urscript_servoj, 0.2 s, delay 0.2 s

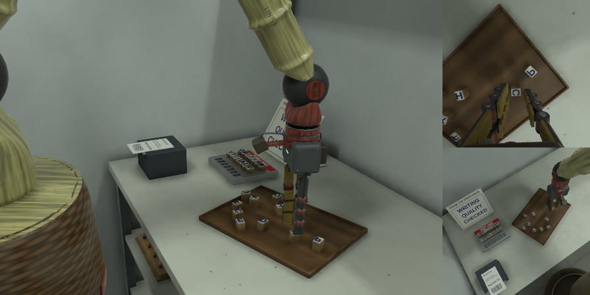R joints -9 22 38 88 0 31 10, 578 89 57, 0 0 -100, -2 -100 0, 28. Torso joints 259. Base. Camera 330 -682 531, 11 92 -37, 99 -13 0
servoj([-0.1592, 0.3924, 0.6673, 1.5387, 0.0023, 0.5417, 0.1796])
rq_move(201)
set_torso([0.259])
set_base([0.000, 0.000, 0.0000])

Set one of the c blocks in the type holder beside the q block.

servoj([-0.1593, 0.3986, 0.6693, 1.5357, 0.0027, 0.5376, 0.1798])
set_base([0.000, 0.000, 0.0001])
